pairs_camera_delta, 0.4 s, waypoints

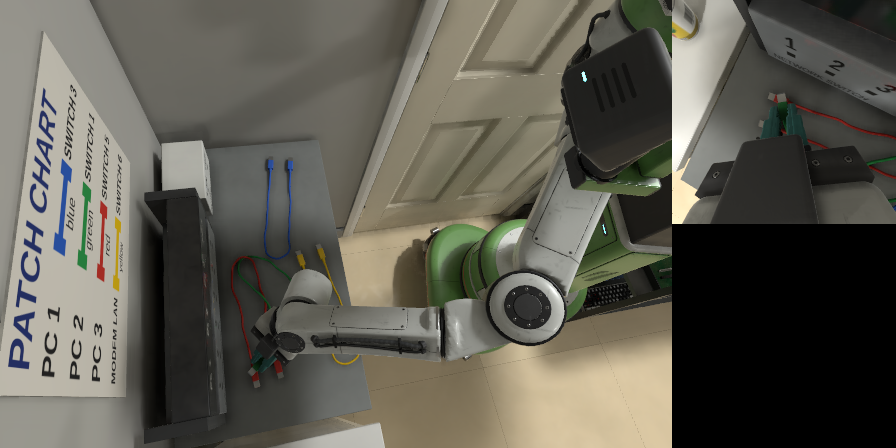R -151 278 806, -46 68 57, -73 -65 20, 13. Base. Camera 919, 12 -40 -91

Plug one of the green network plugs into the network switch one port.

position x=-8 y=+21 z=-16 rotation rx=-2.9 ry=+9.8 rz=+23.1 grip=-13 | base forward=+0 left=+0 turn_left=+0.0
